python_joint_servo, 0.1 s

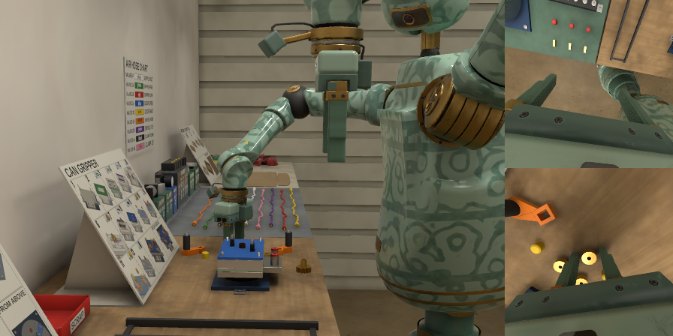R joints 103 38 -128 97 -106 65 -113, 479 -230 15, 1 0 -100, -46 -89 -1, 37. L joints 28 142 -20 127 160 -85 35, 275 414 325, 0 0 -100, 0 -100 0, 110. Torso joints 352. Base. Camera 324 1140 384, 8 -99 -12, -100 -8 0
right.servo_j([1.798, 0.655, -2.238, 1.685, -1.852, 1.127, -1.980])
right.gripper.move(0.037)
left.servo_j([0.491, 2.476, -0.341, 2.223, 2.792, -1.479, 0.605])
left.gripper.move(0.110)
torso.move(0.352)
base.move(0.000, 0.000, 0.000)

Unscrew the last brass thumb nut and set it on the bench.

right.servo_j([1.797, 0.654, -2.238, 1.684, -1.851, 1.127, -1.980])
right.gripper.move(0.033)
